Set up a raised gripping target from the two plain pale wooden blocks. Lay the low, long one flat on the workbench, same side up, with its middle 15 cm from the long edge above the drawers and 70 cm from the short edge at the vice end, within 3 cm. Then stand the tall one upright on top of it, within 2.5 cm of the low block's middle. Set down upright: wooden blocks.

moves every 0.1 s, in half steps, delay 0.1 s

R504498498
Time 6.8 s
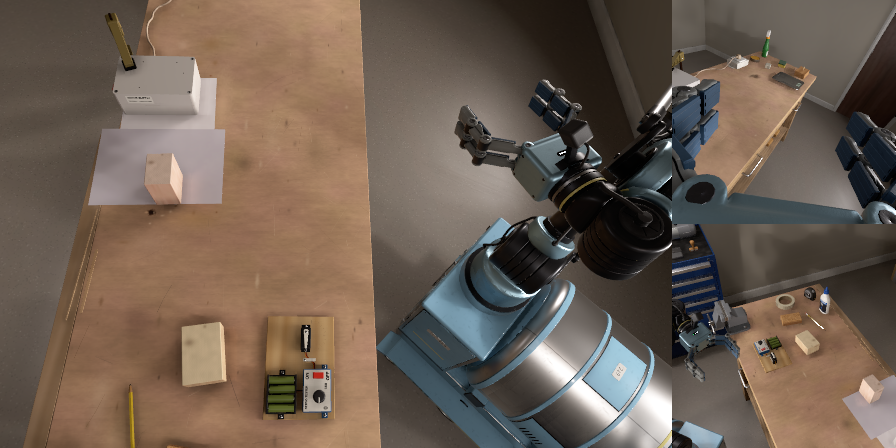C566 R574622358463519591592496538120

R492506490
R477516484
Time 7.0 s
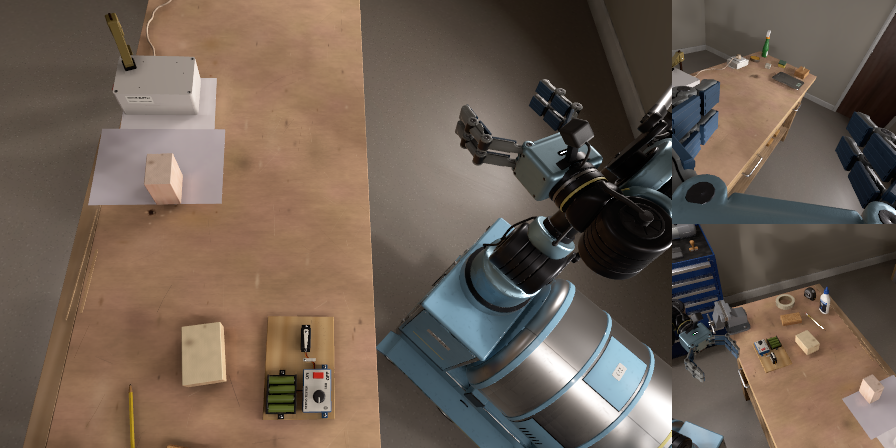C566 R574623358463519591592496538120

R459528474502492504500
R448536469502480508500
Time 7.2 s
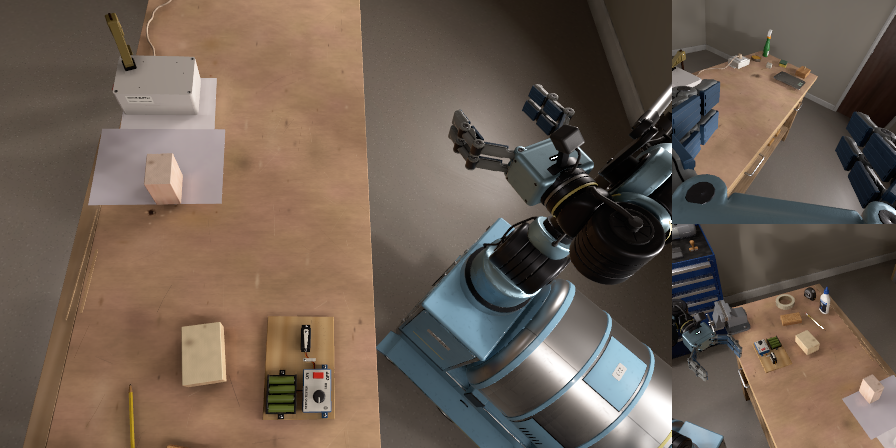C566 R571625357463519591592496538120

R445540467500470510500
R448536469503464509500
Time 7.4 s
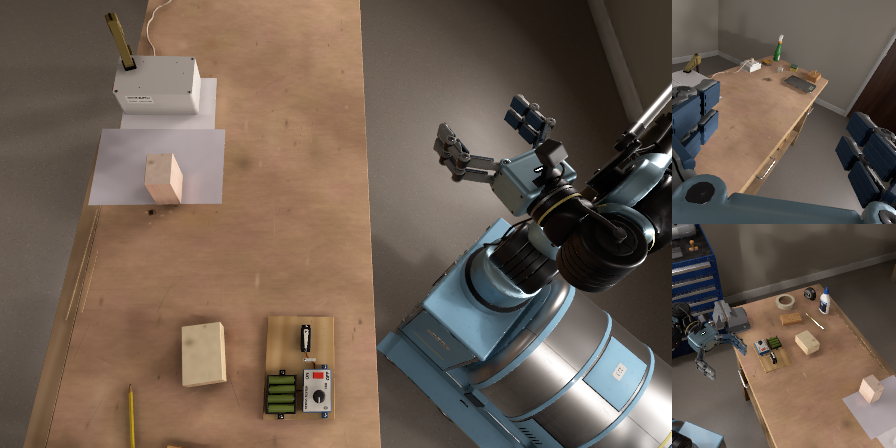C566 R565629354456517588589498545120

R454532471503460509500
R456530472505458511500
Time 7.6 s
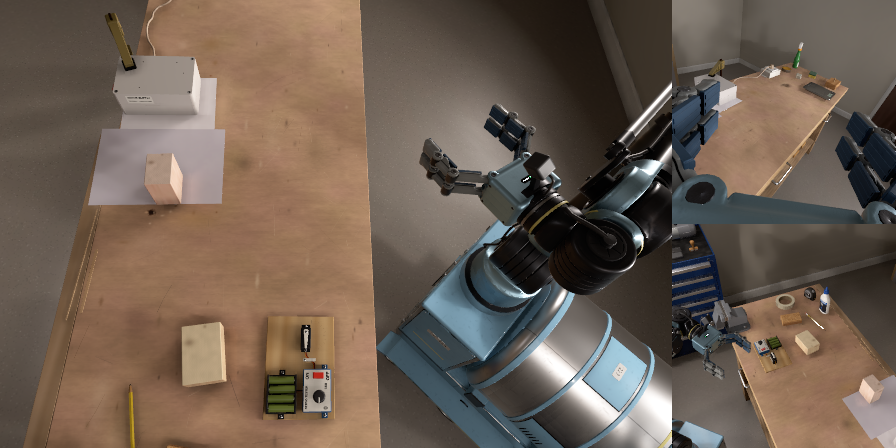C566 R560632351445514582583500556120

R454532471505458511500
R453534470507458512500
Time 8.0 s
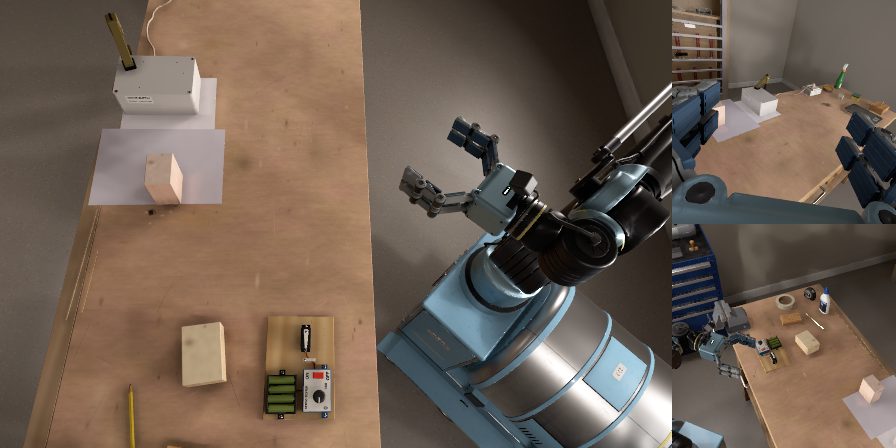C566 R550639346424507564565503576120

R448536467512462508500
R449538468513464506500
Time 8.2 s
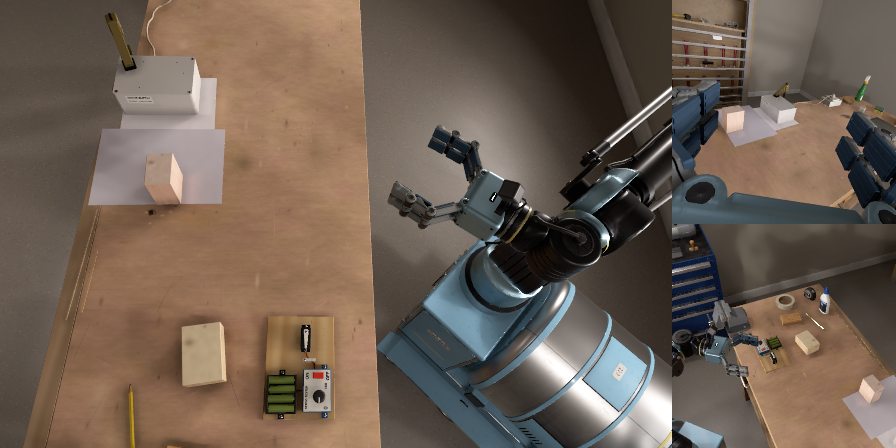C566 R544643343416502555555503584120

R448538467513466506500
R449538465512466503500
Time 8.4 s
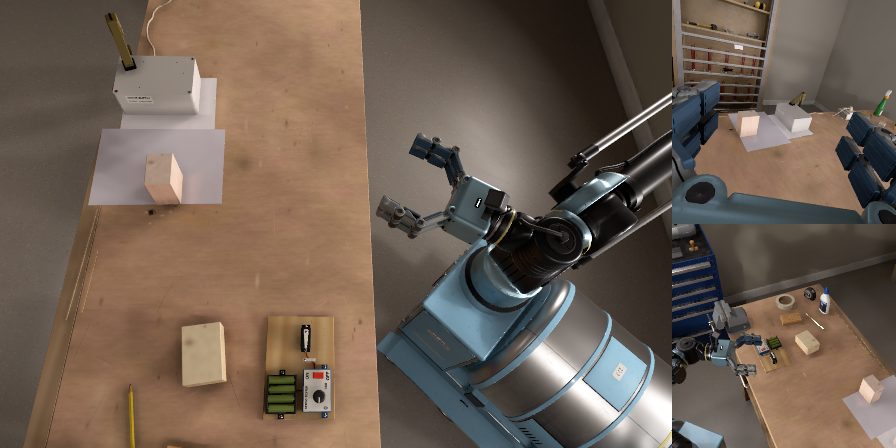C566 R538647340411498545545500589120

R449538465513466502500
R451538466514468500500
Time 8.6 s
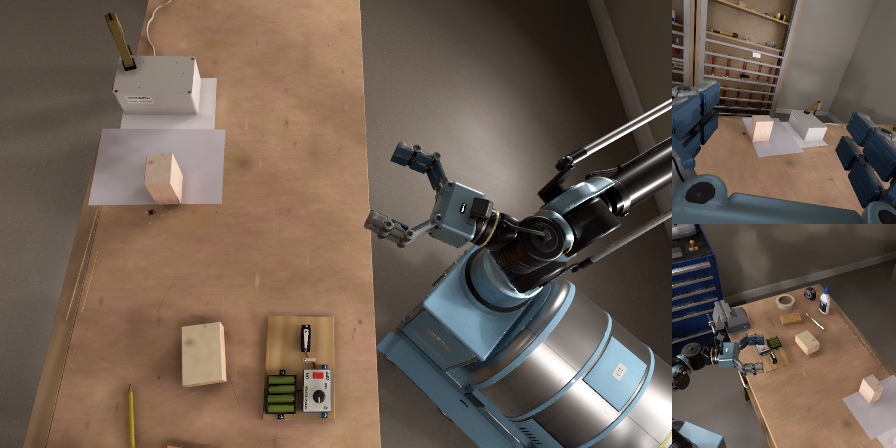C566 R533650337406495535535497594120

R449538468516468499500
R449538468517468497500
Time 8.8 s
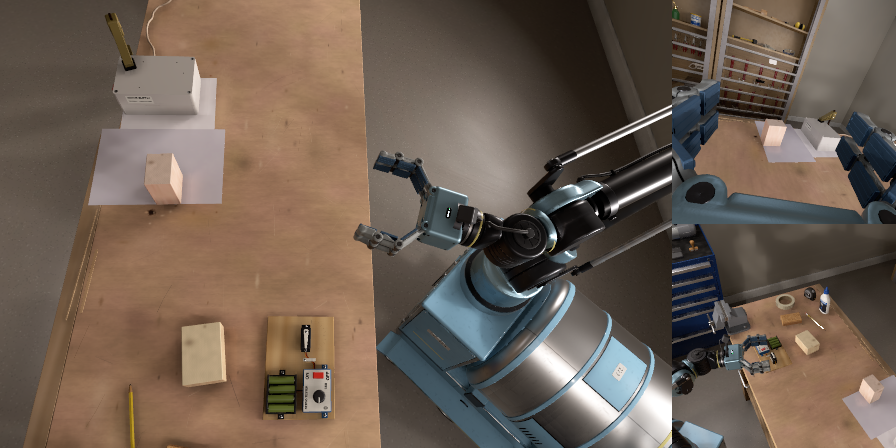C566 R528654334403493524525492597120

R449538468515470496500
R449540468516470494500
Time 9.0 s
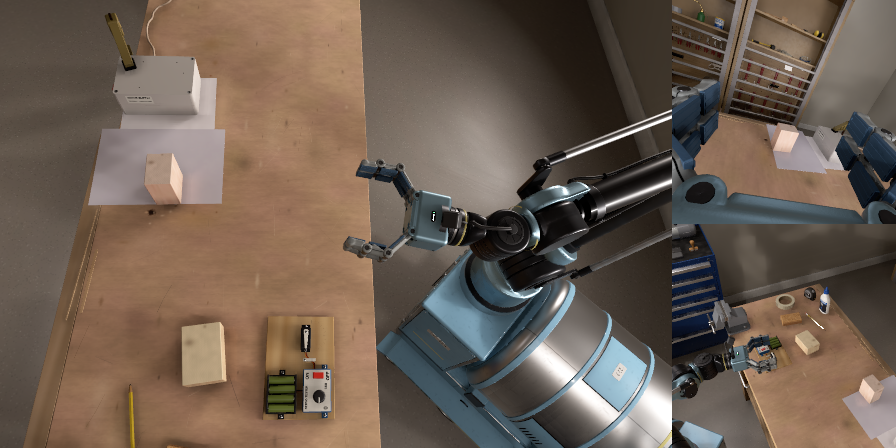C566 R523657332402493516517487598120

R447540468516468491500
R448540469517468490500
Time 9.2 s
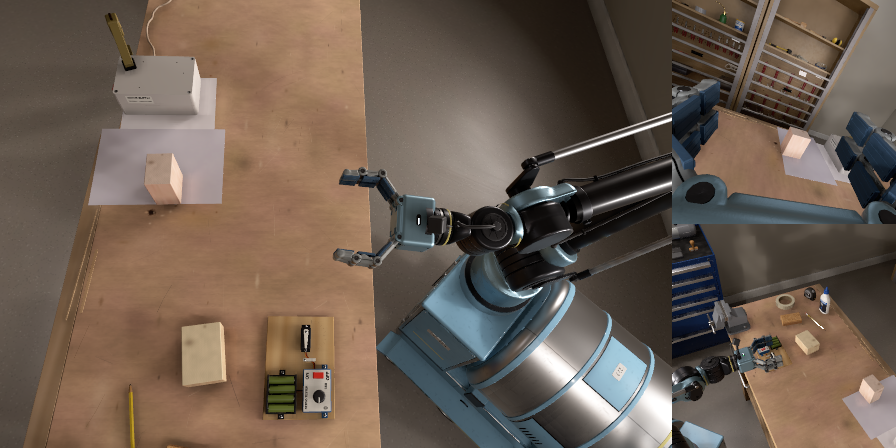C566 R517662329400494503504480598120

R448538467516468487500
R449538468516468487500
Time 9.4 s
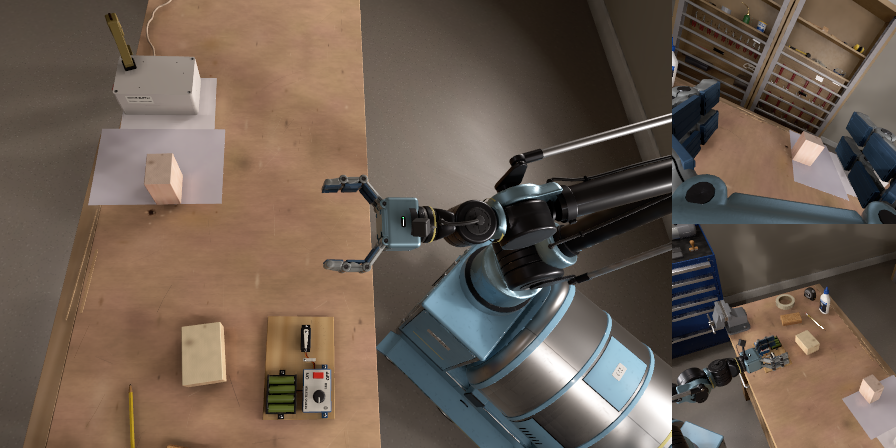C566 R511666326400497492493475597120

R448538469516468484500
R447538471514466483500
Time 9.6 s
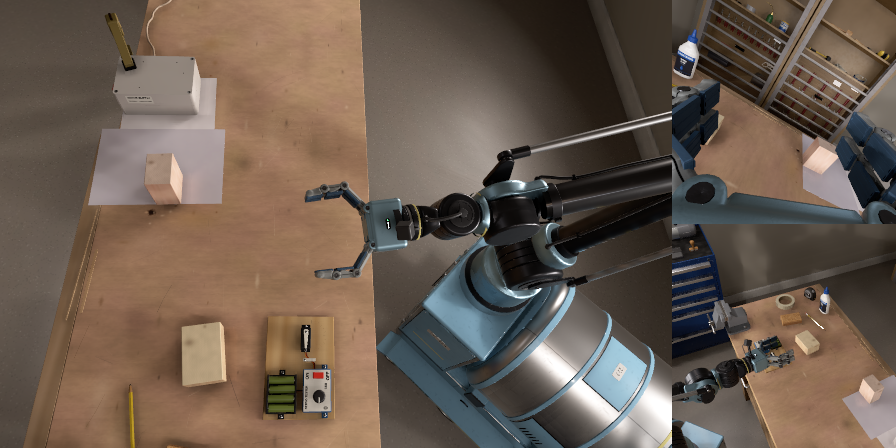C566 R506670322402503481481470594120

R447538471515466481500
R450538470515466481500
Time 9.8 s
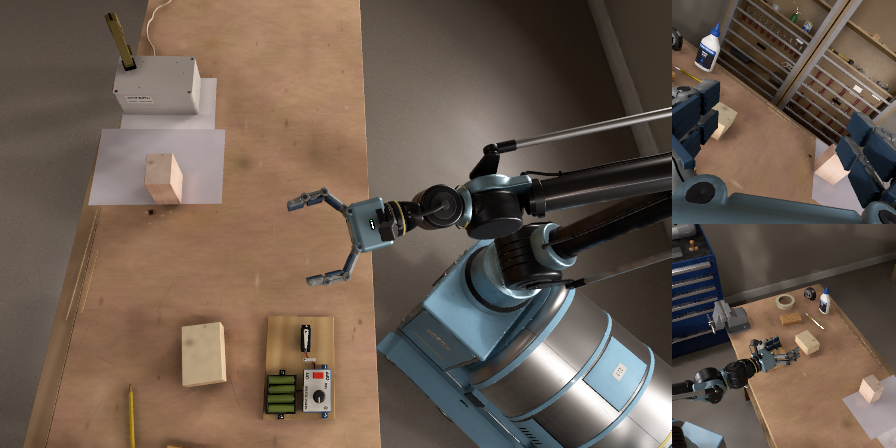C566 R500674320405509470469467589120

R454536471514466480500
R456536472512466479500
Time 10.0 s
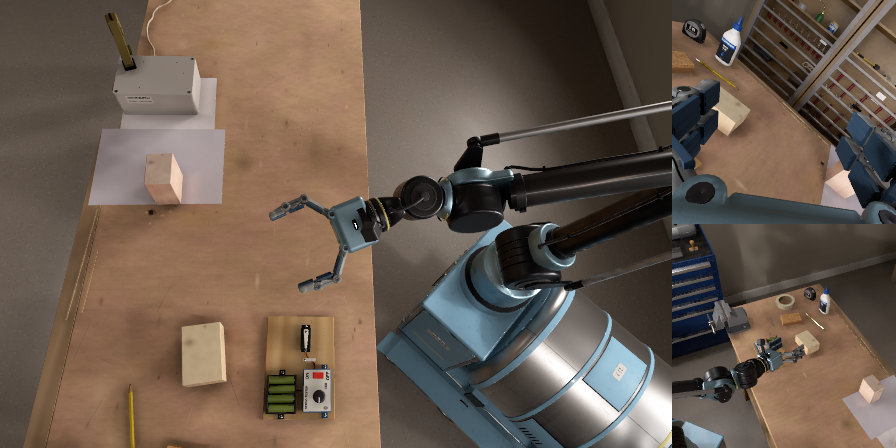C566 R495678317410517460456465583120

R455534474512466479500
R455532474512466479500
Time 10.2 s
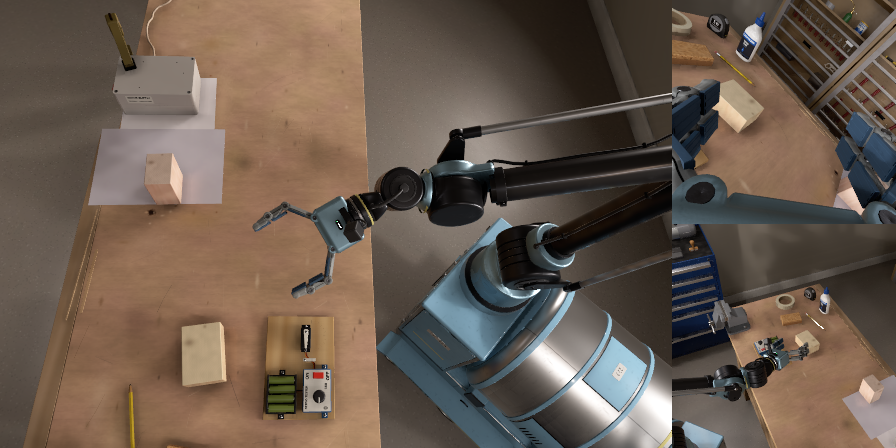C566 R491682314417525450444466576120

R458532473512466479500
R459530474511466481500
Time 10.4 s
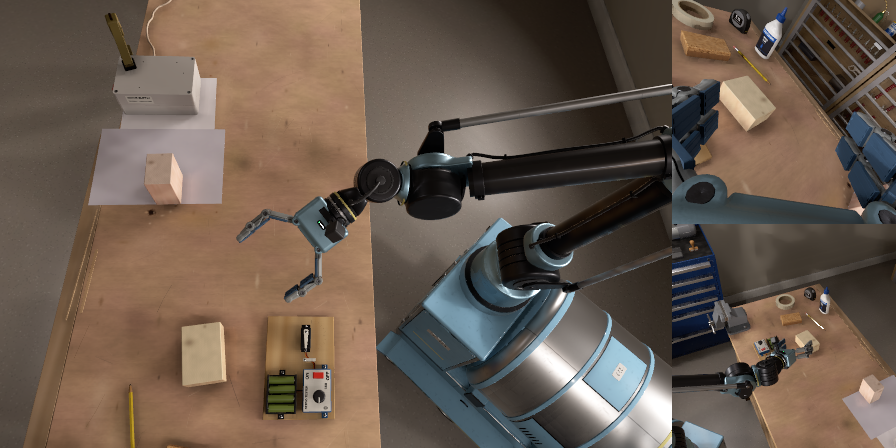C566 R486686312425533442434467567120

R461530476509466480500
R461528476510466478500
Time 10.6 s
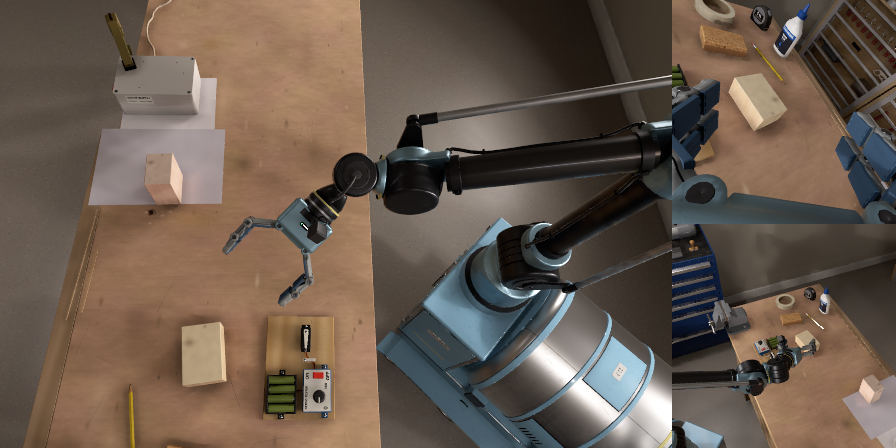C566 R482689310435540435424469558120

R463528477509466477500
R463528477509466477500
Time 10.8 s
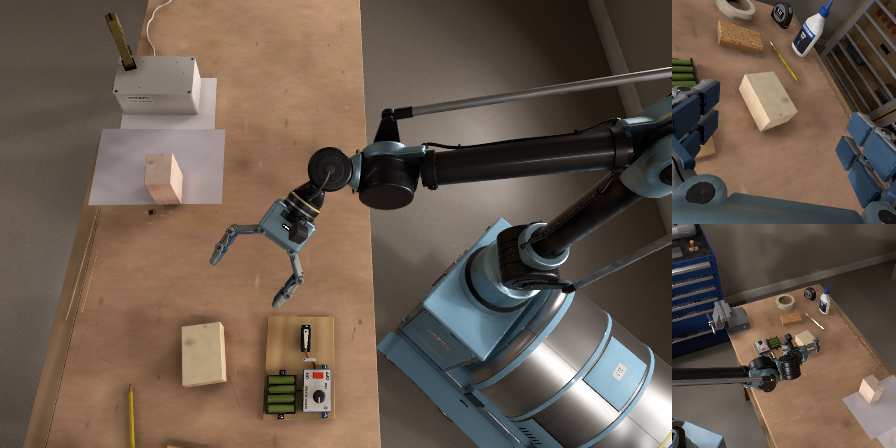C566 R478692307446547430416474547120

R464528478507466478500
R465526476509466480500
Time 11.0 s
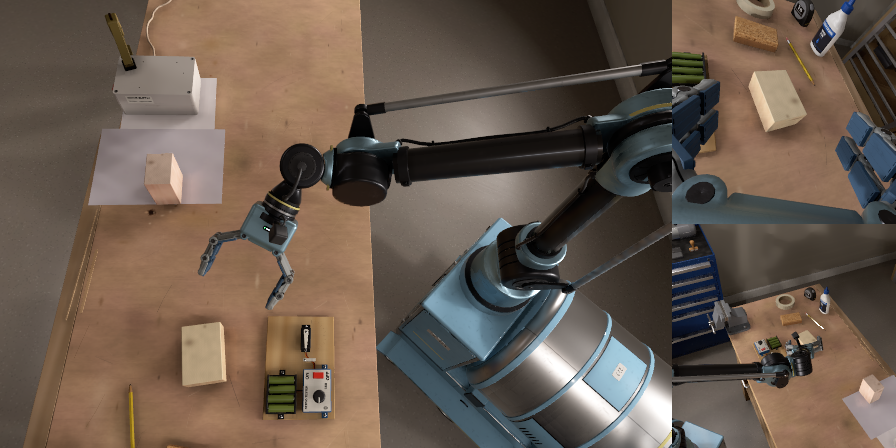C566 R474695305459552425409480536120

R463528477509466480500
R459530474509466477500
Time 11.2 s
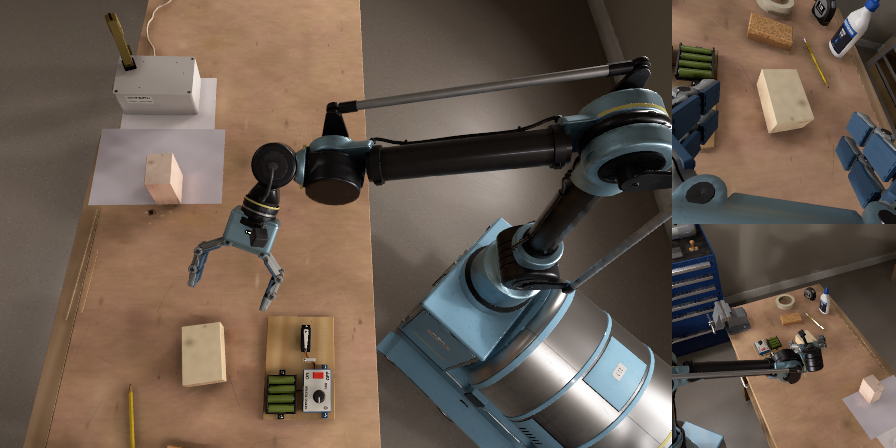C566 R470698303472557423404485525120

R455534474507470478500
R449536472507474483500
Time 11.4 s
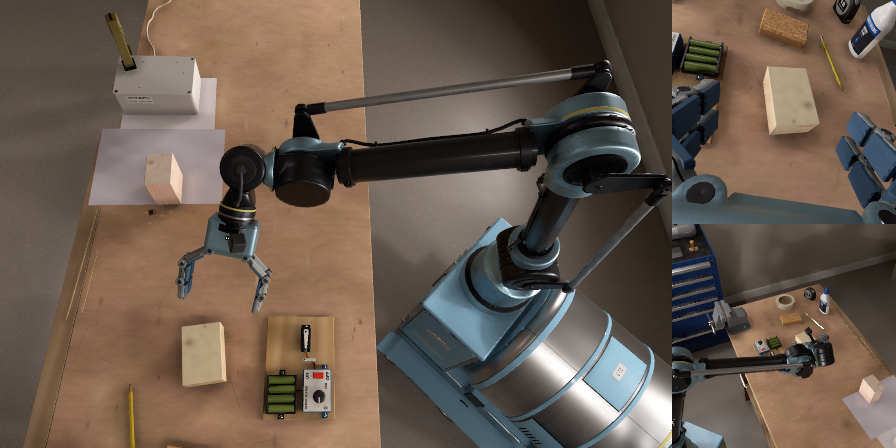C566 R466702301486561422401493513120

R453534473505480489500
R460528477502488494500
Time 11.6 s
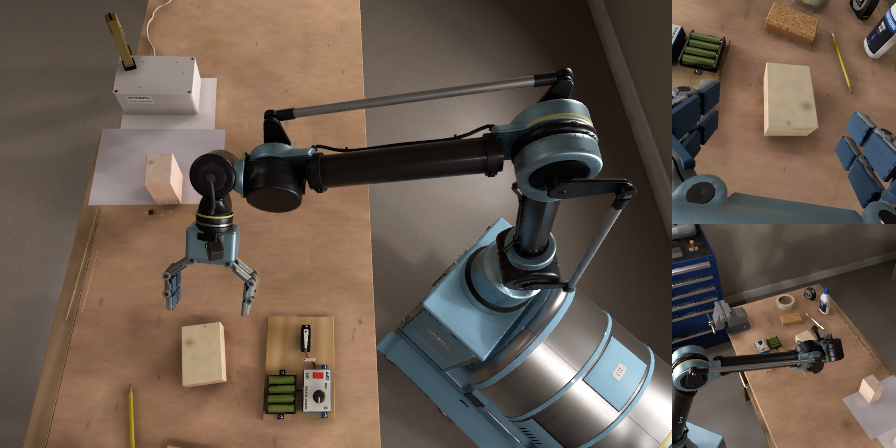C566 R461706298496563423400498504120

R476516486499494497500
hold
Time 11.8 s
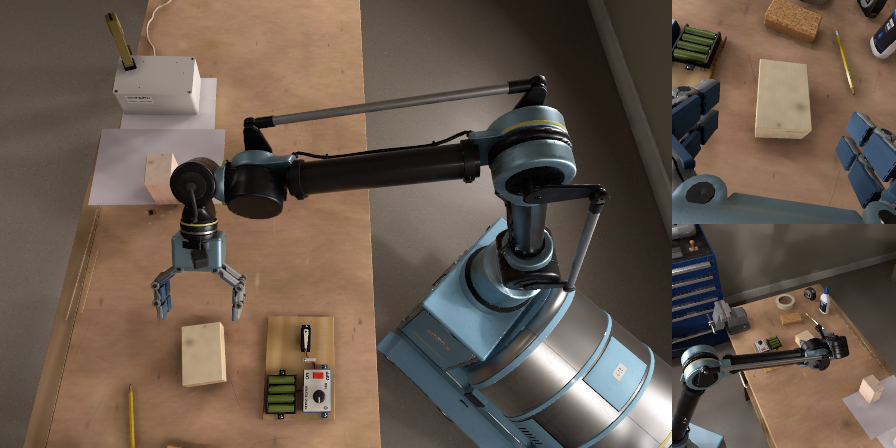C566 R458708297499564423400500501120

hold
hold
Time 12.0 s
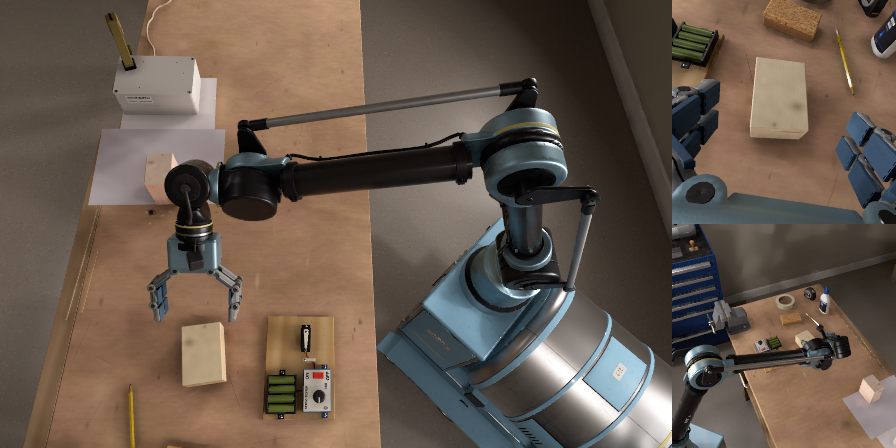C566 R456709296501563423400500500120

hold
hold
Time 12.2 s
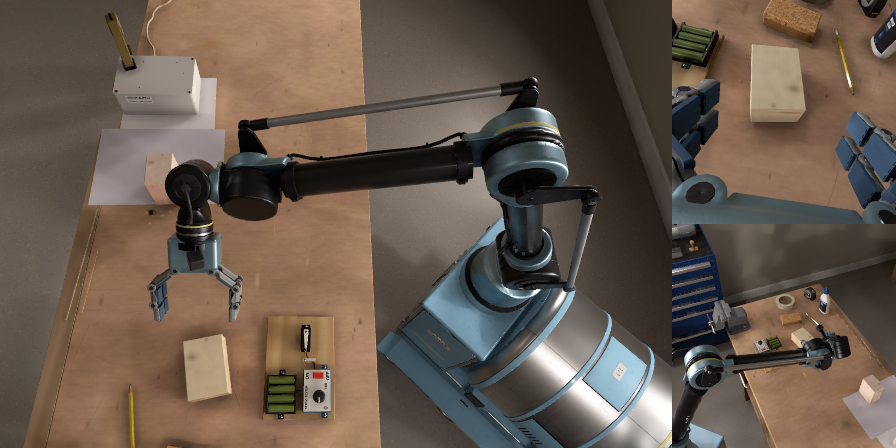C566 R456709296500563423400500500120

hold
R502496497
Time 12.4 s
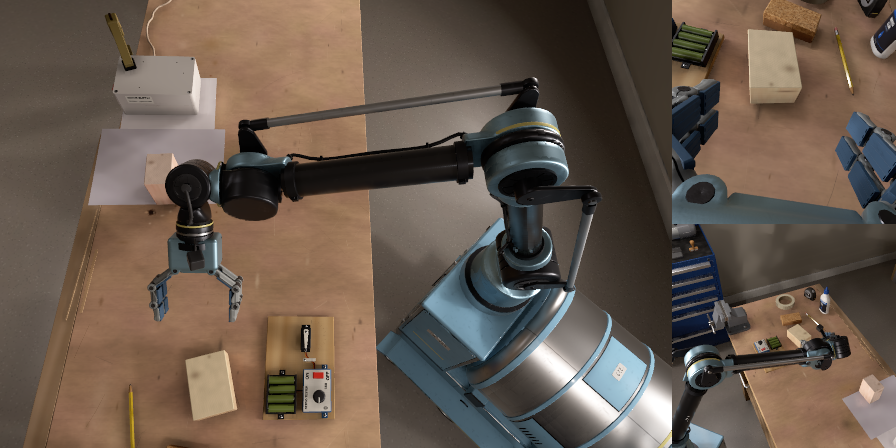C566 R456709296500563423400500500120

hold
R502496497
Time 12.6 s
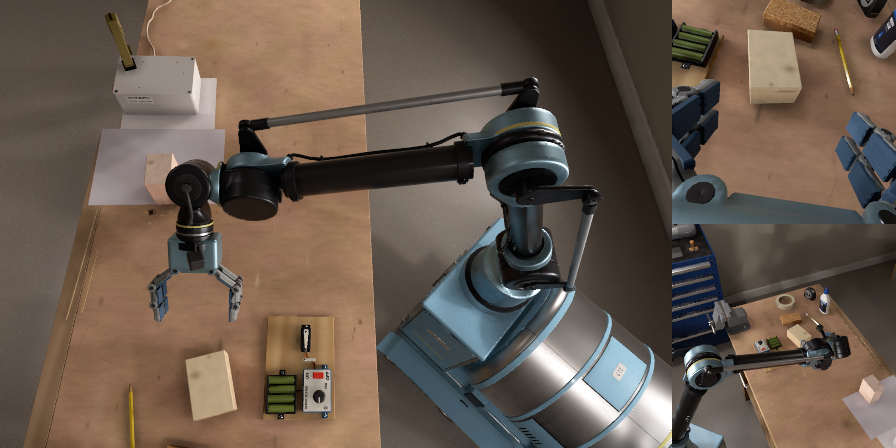C566 R456709296500563423400500500120

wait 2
R502498494
R506506477500498500500
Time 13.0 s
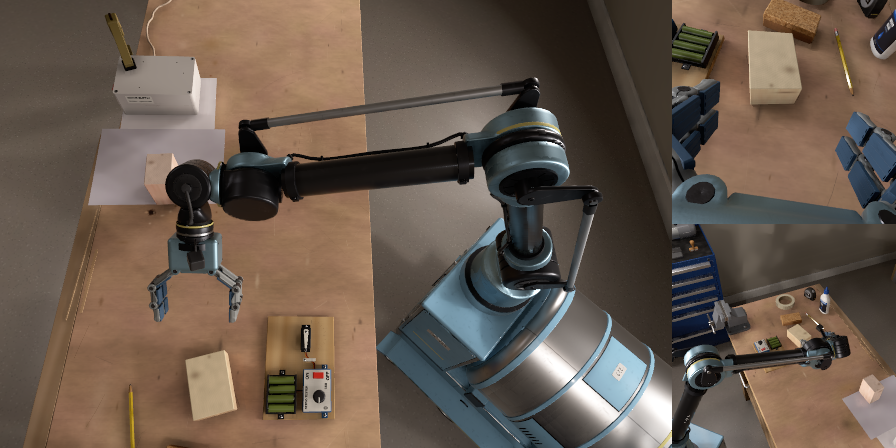C566 R456708296500563423400500500120

R513514456502494501500
R519522433502492501500
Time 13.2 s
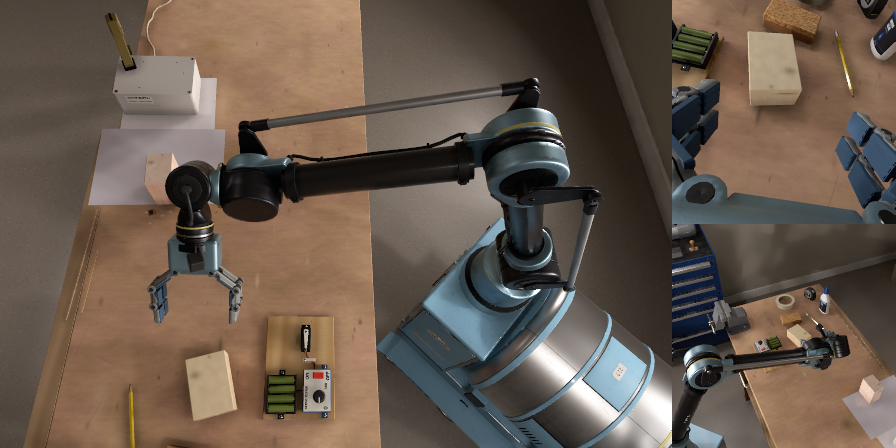C566 R457709295500563423400500500120

R522528418500492500500
R523534414500492500500
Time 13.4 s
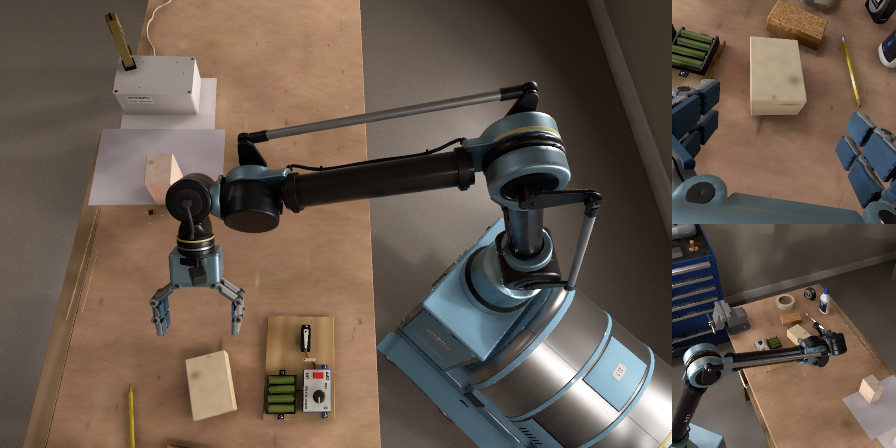C566 R458710290502564423400500497120

R521538417500490500500
R517542429
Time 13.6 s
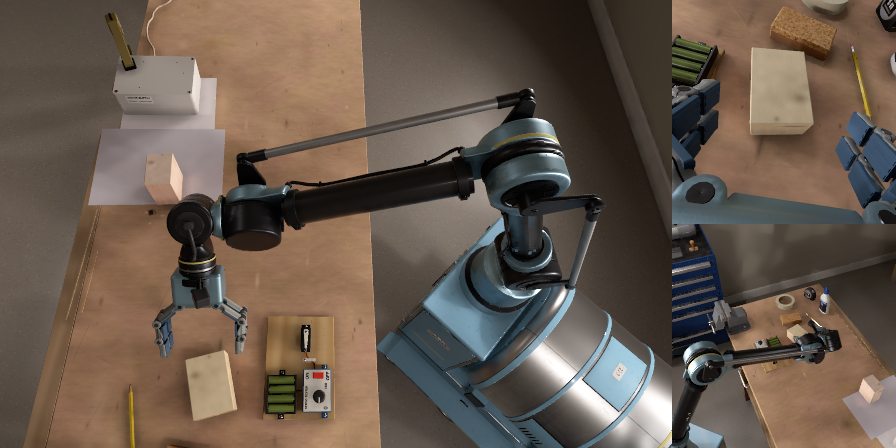C566 R460715280504564423400500494120

R510544444
R507534461
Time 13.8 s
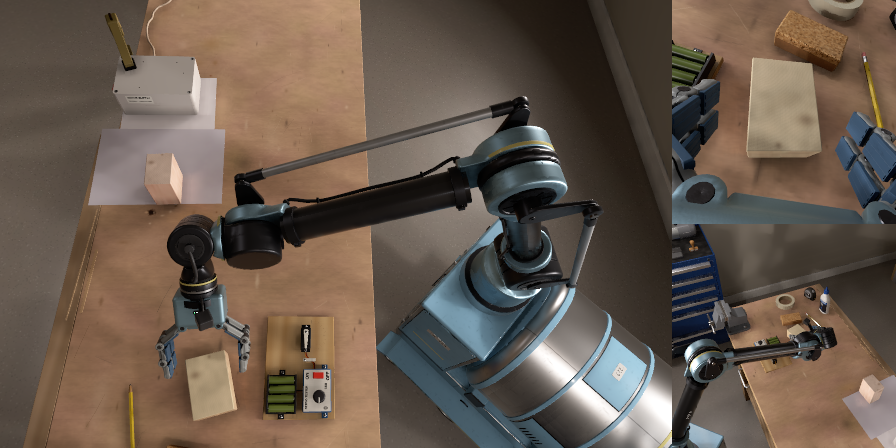C566 R462718274507564423400500491120

R504522476500500500460
R502508489500500500460
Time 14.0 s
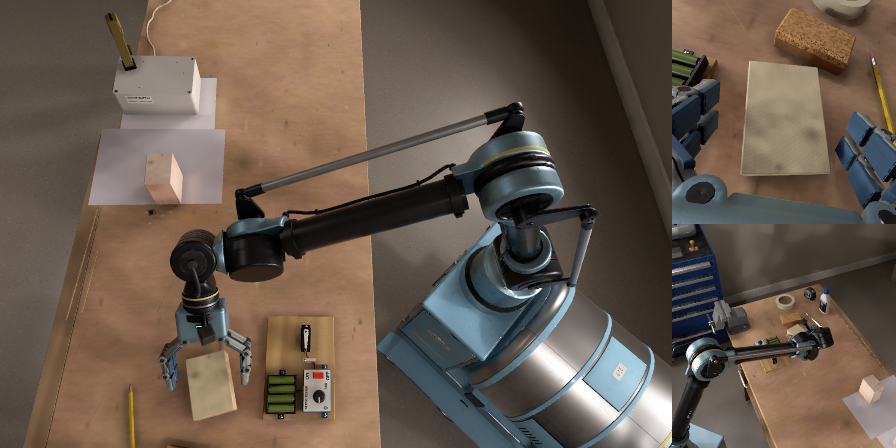C566 R463723268507564423400500491120

R501500496500500500460
R501496498500500500460
